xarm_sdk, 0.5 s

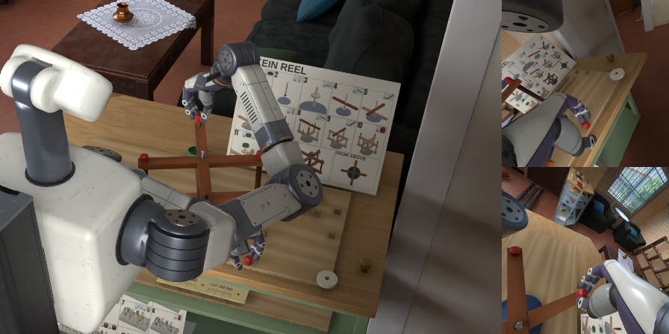R 579 -9 964, 0 -1 -100, 29 96 -1, 11, tips 15 34 124, 23 61 125, 7 60 125, -10 43 56, -22 42 51. L 360 -240 783, 5 -7 -100, -93 37 -7, 31, tips 15 -24 125, 24 -70 125, 6 -70 125, -10 -40 66, -21 -39 59. Base. Camera -631 -614 1928, 72 28 -64, 40 -92 6
right.set_servo_cartesian([579.0, -8.9, 964.1, -179.4, -0.1, 162.9])
right.set_gripper_position(99)
right.move_thumb(15.3, 34.0, 124.2)
right.move_index(23.3, 60.6, 125.0)
right.move_middle(6.5, 59.7, 124.9)
right.move_ring(-10.1, 43.2, 55.9)
right.move_little(-21.8, 41.6, 50.7)
left.set_servo_cartesian([360.0, -240.4, 782.7, -176.1, -2.7, -111.9])
left.set_gripper_position(273)
left.move_thumb(15.4, -23.8, 124.6)
left.move_index(23.6, -69.7, 125.3)
left.move_middle(6.5, -69.5, 125.1)
left.move_ring(-9.8, -40.0, 66.2)
left.move_little(-20.9, -39.4, 59.3)
base.move(0.0, 0.0, 0.0)

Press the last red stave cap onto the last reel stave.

right.set_servo_cartesian([607.8, 2.5, 950.6, -180.1, 0.0, 157.9])
right.set_gripper_position(0)
right.move_thumb(16.3, 44.8, 121.2)
right.move_index(21.9, 53.0, 122.4)
right.move_middle(6.0, 55.8, 123.2)
right.move_ring(-10.2, 43.5, 55.7)
right.move_little(-21.4, 41.6, 50.6)
left.set_servo_cartesian([394.3, -231.5, 786.6, -173.2, -0.2, -112.1])
left.move_thumb(15.3, -23.9, 124.6)
left.move_middle(6.5, -70.0, 125.2)
left.move_ring(-9.9, -40.0, 65.6)
left.move_little(-21.4, -39.4, 58.7)
base.move(0.0, 0.1, 0.0)
